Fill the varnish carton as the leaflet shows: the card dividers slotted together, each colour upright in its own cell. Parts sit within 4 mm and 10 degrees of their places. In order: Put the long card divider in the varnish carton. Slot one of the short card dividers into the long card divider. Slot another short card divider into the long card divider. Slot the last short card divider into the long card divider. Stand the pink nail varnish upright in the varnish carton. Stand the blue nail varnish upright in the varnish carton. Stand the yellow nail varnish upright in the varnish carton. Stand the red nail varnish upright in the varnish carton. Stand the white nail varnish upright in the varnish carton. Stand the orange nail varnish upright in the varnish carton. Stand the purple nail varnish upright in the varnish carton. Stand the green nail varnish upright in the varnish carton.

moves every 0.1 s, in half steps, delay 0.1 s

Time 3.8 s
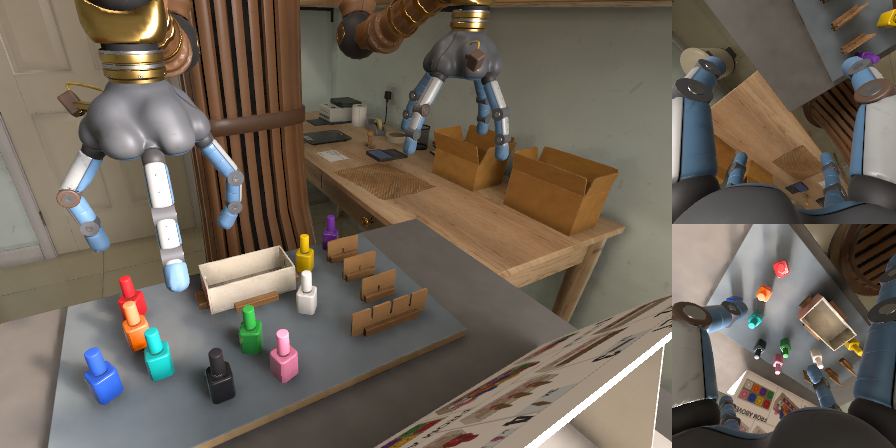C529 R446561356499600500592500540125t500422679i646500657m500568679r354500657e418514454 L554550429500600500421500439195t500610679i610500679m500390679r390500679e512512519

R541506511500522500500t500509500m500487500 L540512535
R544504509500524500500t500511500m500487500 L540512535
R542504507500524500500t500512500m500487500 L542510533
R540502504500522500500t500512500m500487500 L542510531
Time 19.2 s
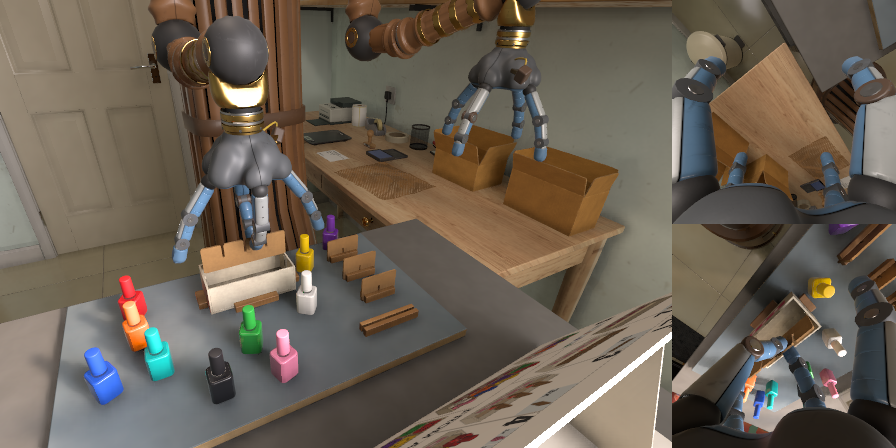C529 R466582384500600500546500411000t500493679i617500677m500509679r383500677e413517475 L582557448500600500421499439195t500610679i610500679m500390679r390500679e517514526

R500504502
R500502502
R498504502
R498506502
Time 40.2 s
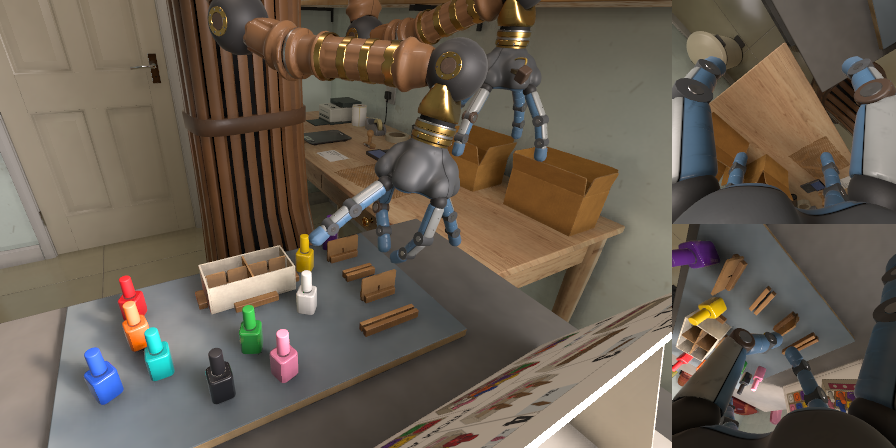C529 R523585381476596488546501411013t500483679i646500658m500516679r354500657e452504447 L582557448500600499421499439195t500610679i610500679m500390679r390500679e517514527

R498522502
R498514502
R498510502
R498510500
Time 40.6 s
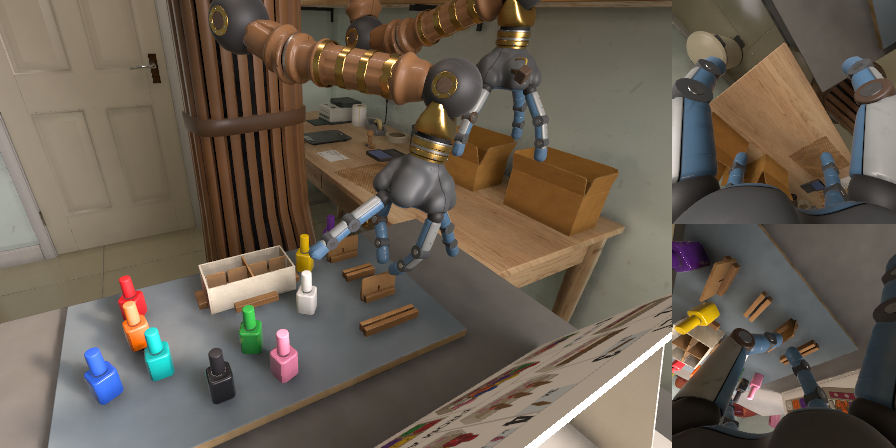C529 R523590381476596488546500411013t500483679i646500658m500516679r354500657e453504447 L582557448500600499421499439195t500610679i610500679m500390679r390500679e517514526

R496514502
R496516502
R498516500
R498514500
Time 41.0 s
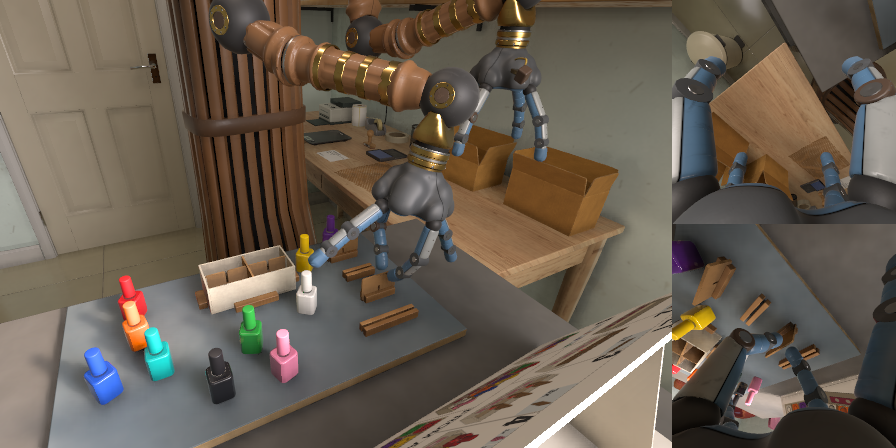C529 R522594381477596488547500411013t500483679i646500658m500516679r354500657e453504447 L582557448500600499421499439195t500610679i610500679m500390679r390500679e517514526

R498510500
R498504500
hold
hold
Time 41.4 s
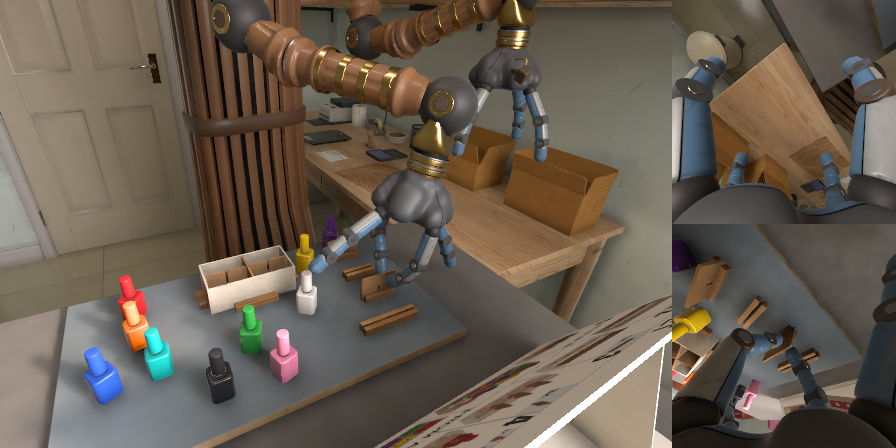C529 R522596381477596488547500411013t500483679i646500658m500516679r354500657e454503446 L582557448500600499421499439195t500610679i610500679m500390679r390500679e517514526

hold
R498498502
Rt500505500m500495500
hold
Rt500505500m500495500
Rt500505500m500495500
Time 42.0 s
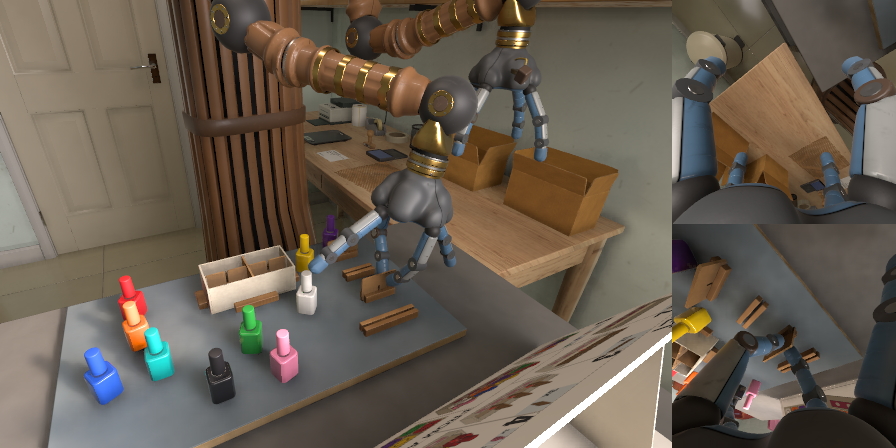C529 R522596381477596488547500411005t500488679i646500658m500513679r354500657e454503446 L582557448500600499421499439195t500610679i610500679m500390679r390500679e517514526

Rt500505500m500495500
Rt500505500m500495500
Rt500504497i499500501m500492495r502500502
Rt500509493i493500506m500484489r506500505
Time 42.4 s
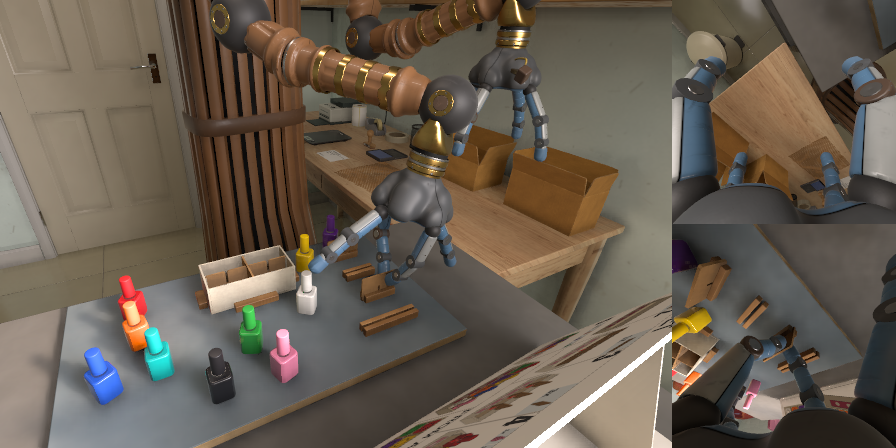C529 R522596381477596488547500411000t500491680i646500658m500510681r354500657e454503446 L582557448500600499421499439195t500610679i610500679m500390679r390500679e517514526

Rt500514489m500477483r508500506
Ri492500506m500479485r508500506
R498494502t500515491i492500506m500479486r508500506
R498488502i492500506r508500506
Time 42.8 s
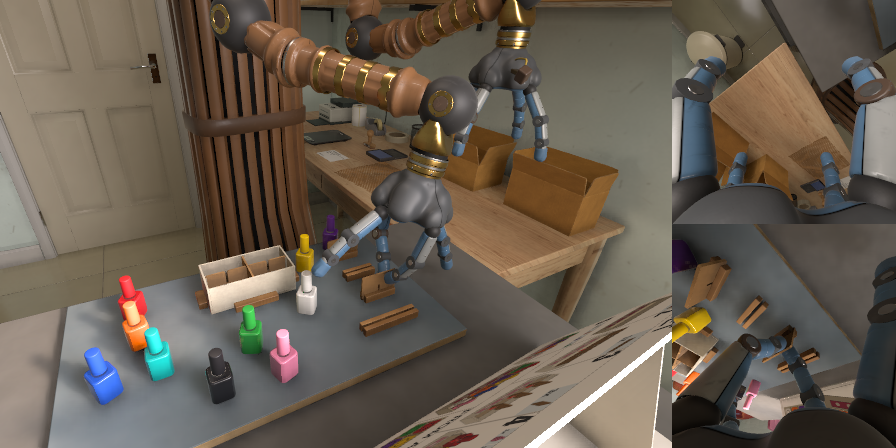C529 R522596381477596488547500411000t500491678i638500664m500508678r362500664e454503446 L582557448500600499421499439195t500610679i610500679m500390679r390500679e517514526

R498482502t500514492i492500505r508500505
R500476502i492500505r508500505
R500476502t500514491i492500505r508500505
R498484502i492500505r508500505
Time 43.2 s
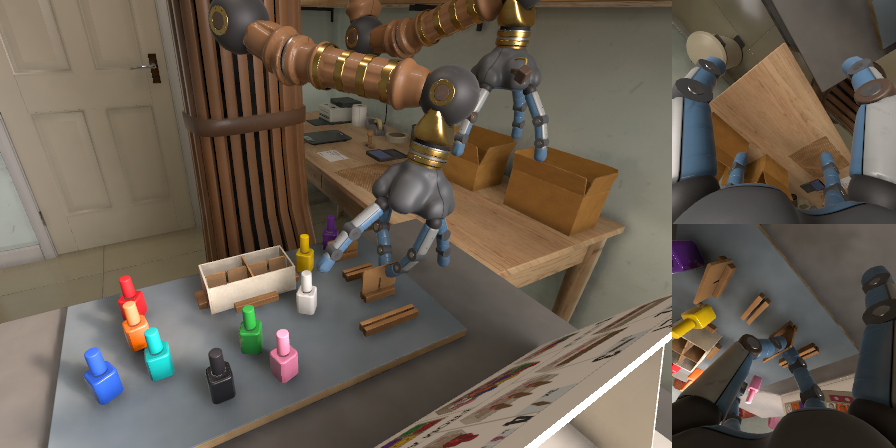C529 R523592381477597488547500411000t500492678i628500671m500508678r372500670e453504447 L582557448500600499421499439195t500610679i610500679m500390679r390500679e517514526

R498486502i491500505r509500505
R498478502i494500503r509500504
R498470500
R498464500i497500501r504500502
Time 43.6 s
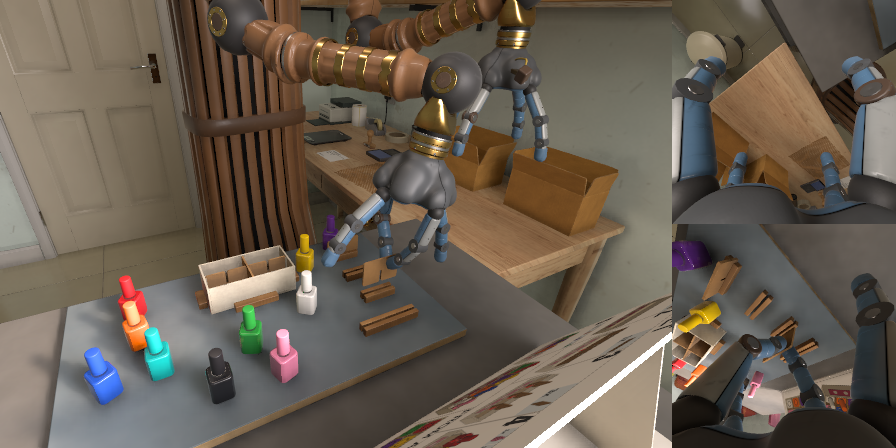C529 R523588381477597488547500412000t500492678i619500676m500508678r382500676e452504447 L582557448500600500421499439195t500610679i610500679m500390679r390500679e517514526

R498456500
R498448500i497500501
R492446501500496500500
R480452503500488502500
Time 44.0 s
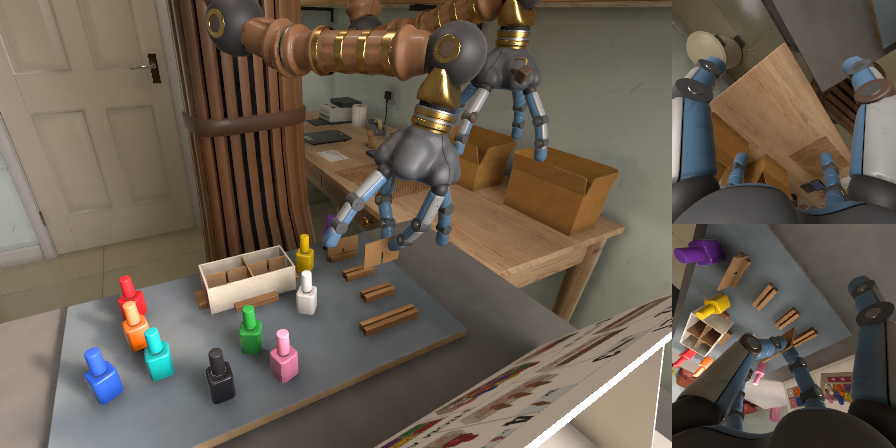C529 R522578381477597487547499412000t500492678i616500677m500508678r384500677e451505448 L582557448500600499421499439195t500610679i610500679m500390679r390500679e517514526

R464468504500480502500
R452484503500474502500
R444496503500468502500
R444500503500466500500
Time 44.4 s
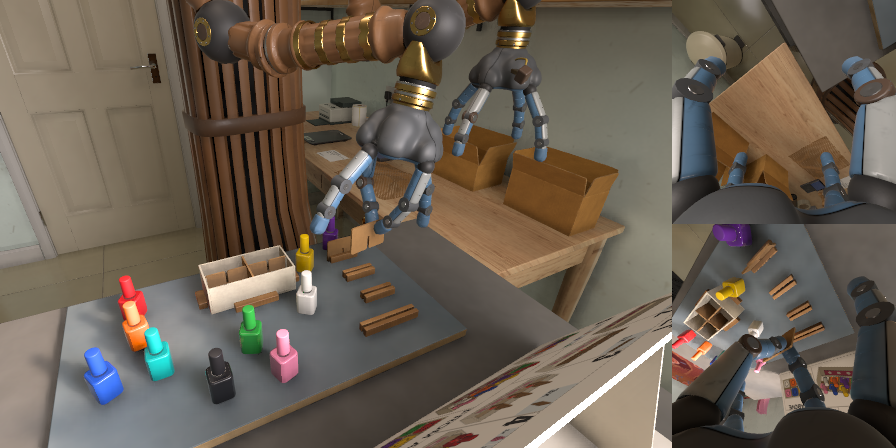C529 R515572381479596484561500421000t500492678i616500677m500508678r385500677e444509451 L582557448499600499421499439195t500610679i610500679m500390679r390500679e517514526

R446500503500466500500
R448500503500466502500
R450500503500466502500
R450500503500466502500
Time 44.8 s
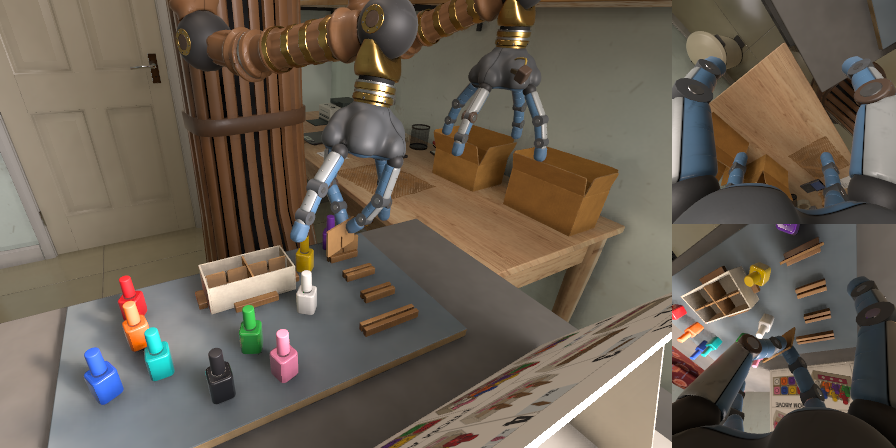C529 R503572381485597479580500440000t500492678i616500677m500508678r385500677e433513459 L582557448500600499421499439195t500610679i610500679m500390679r390500679e517514526

R452500503500466502500
R454500503498466500500
R456500501498466500500
R456498501500466500500
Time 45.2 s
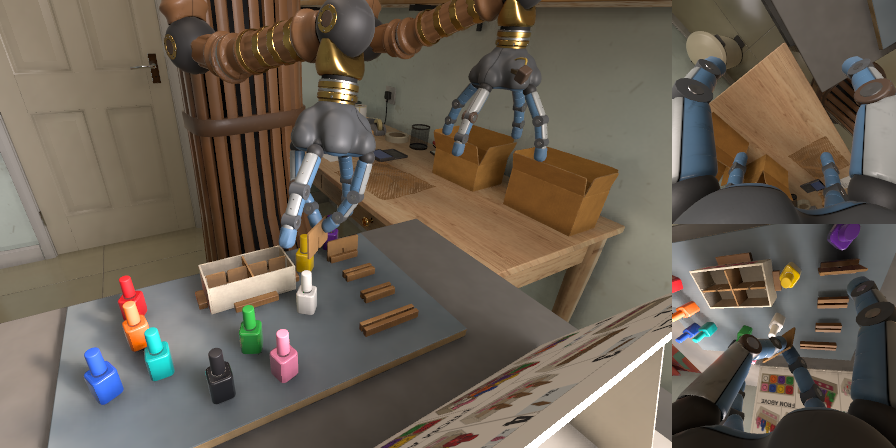C529 R493572381491597476593500464000t500492678i616500677m500508678r385500677e423516467 L582557448500600499421499439195t500610679i610500679m500390679r390500679e517514526

R454498501500466500500
R454500501500466500500
R454502501500466502500
R454500501498468502500
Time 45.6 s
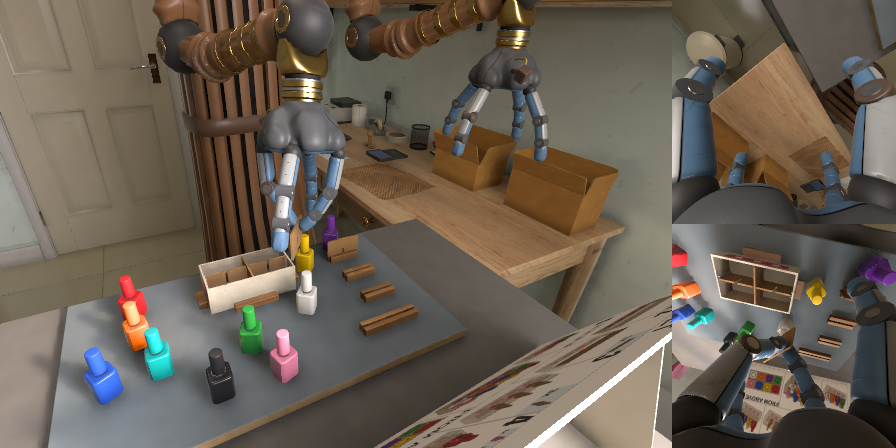C529 R484572381498597474600500490000t500492678i616500677m500508678r385500677e416517475 L582557448500600499421499439195t500610679i610500679m500390679r390500679e517514526

R454500503500468500500
R452500501500466500500
R448498499500466500500
R446498501500466500500
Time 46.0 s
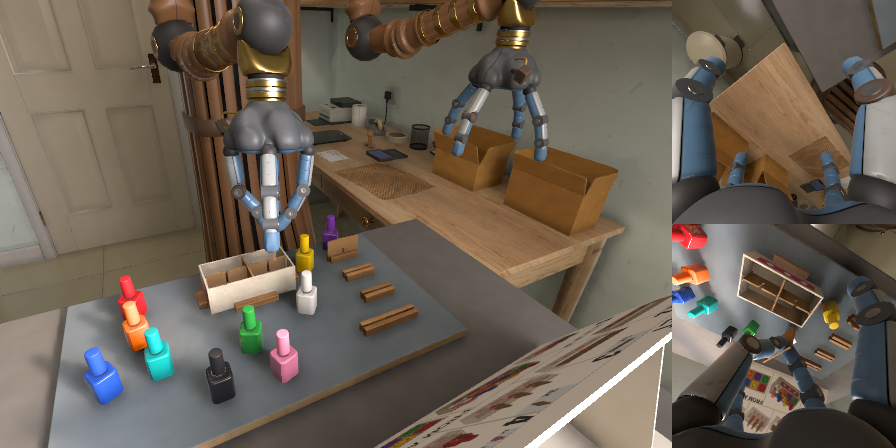C529 R473572381504597474599501516000t500492678i616500677m500508678r385500677e410517482 L582557448500600499421499439195t500610679i610500679m500390679r390500679e517513526

R444500503500468500500
R440500502498470500500
R440500504498476500500
R442502502500482500500
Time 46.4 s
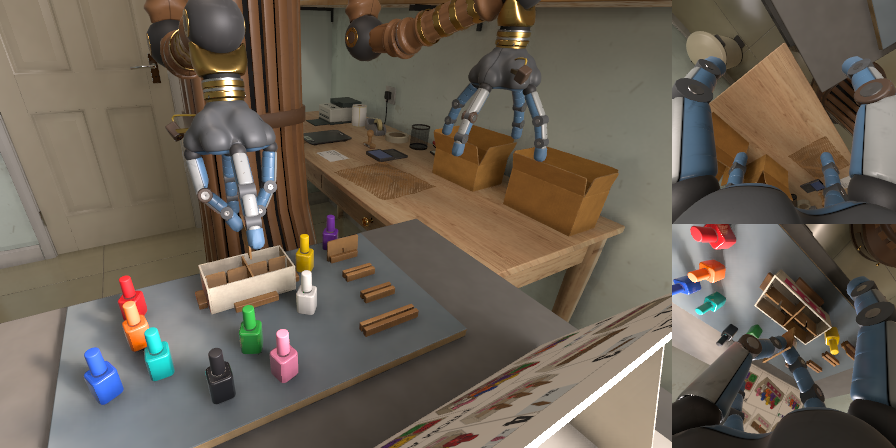C529 R461572381510596476592500540000t500492678i616500677m500508678r385500677e405517489 L582557448500600500421499439195t500610679i610500679m500390679r390500679e517513526

R452510501500490500500
R468524500500496500500
R484532503
R494530504
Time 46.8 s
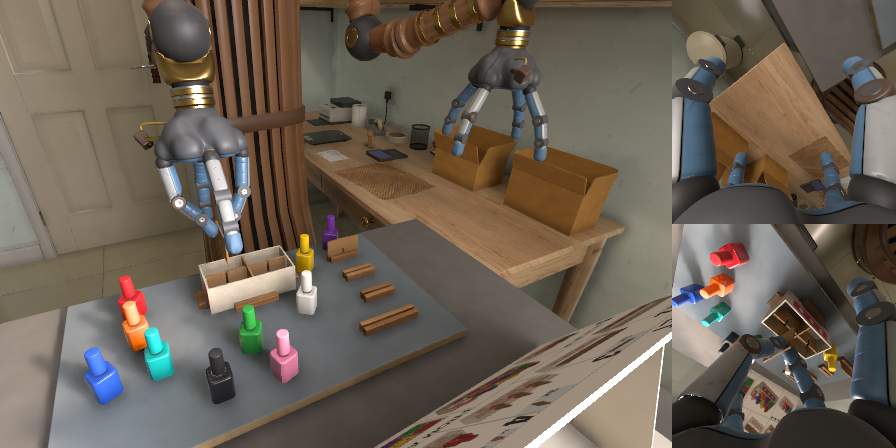C529 R452576381512597477589500546000t500492678i616500677m500508678r385500677e402516493 L582557448500600500421499439195t500610679i610500679m500390679r390500679e517513526

R498522502
R500514504
R500506504
hold
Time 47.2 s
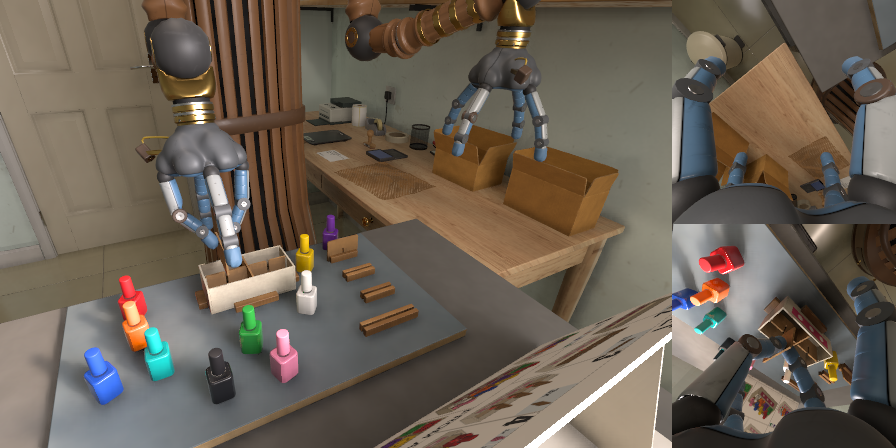C529 R452581382512597477589500546000t500492678i616500677m500508678r385500677e401516493 L582557448500600500421499439195t500610679i610500679m500390679r390500679e517513526

R500500502
hold
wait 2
R500500504498500500500
R502504504496500498500
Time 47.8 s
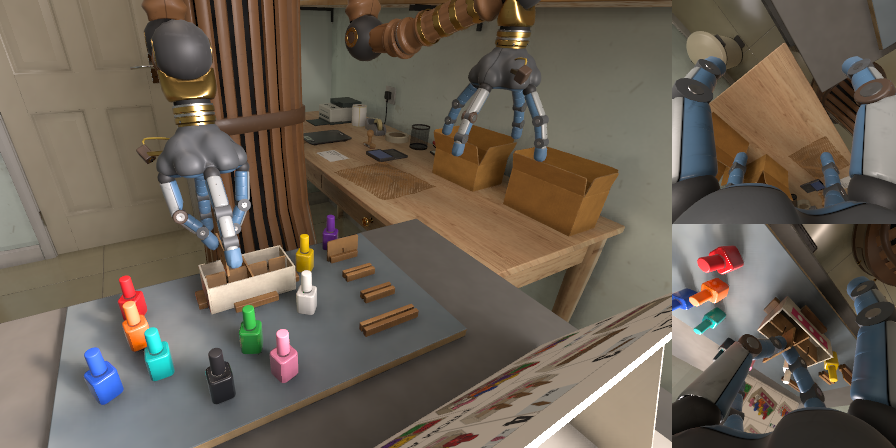C529 R452581382512596476589500546000t500492678i616500677m500508678r385500677e401516494 L582557448500600500421499439195t500610679i610500679m500390679r390500679e517513526

R502506504
R500506504
R500506504
R500504502
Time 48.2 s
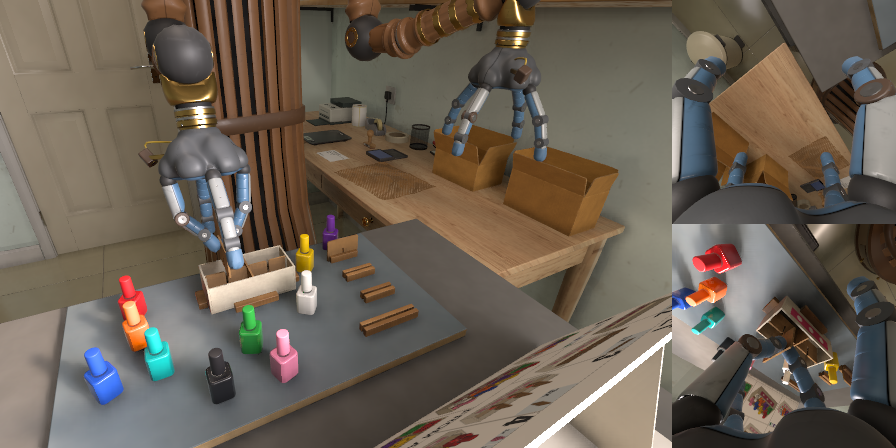C529 R452583382513596475589500546000t500492678i616500677m500508678r385500677e400516495 L582557448500600500421499439195t500610679i610500679m500390679r390500679e517513526

R500504502
R500504502
R500506502
R500506502
